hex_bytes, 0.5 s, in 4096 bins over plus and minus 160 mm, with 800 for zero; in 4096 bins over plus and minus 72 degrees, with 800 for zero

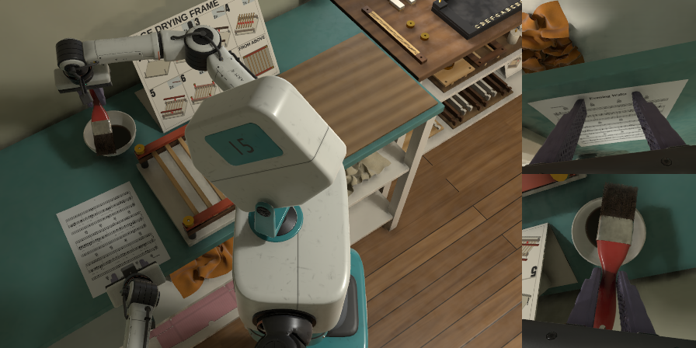R -465 1245 1052, -5 96 28, -98 0 -18, 23. L -360 1420 633, -32 76 56, -87 0 -50, 66. Base. Camera 1438, -1 84 55, 100 2 0

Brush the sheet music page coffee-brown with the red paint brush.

5B38587887566DC667EC78008008008008008007C9800800800
